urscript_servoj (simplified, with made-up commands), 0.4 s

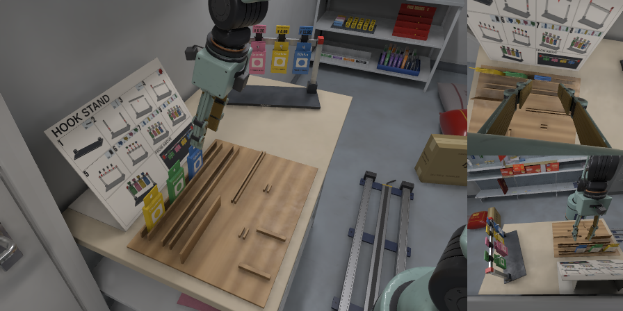R joints 18 14 123 7 29 -24, 647 -181 1023, 26 -2 -96, -1 -100 2, 74. Torso joints 10. Base. Camera 293 426 1529, 31 -70 -64, -91 -42 1
servoj([0.3188, 0.2407, 2.1386, 0.1293, 0.5055, -0.4214])
rq_move(148)
set_torso([0.010])
set_base([0.000, 0.000, 0.0000])

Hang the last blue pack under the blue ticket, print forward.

servoj([0.3146, 0.2541, 2.1468, 0.1651, 0.4978, -0.4501])
set_base([0.000, 0.000, 0.0001])
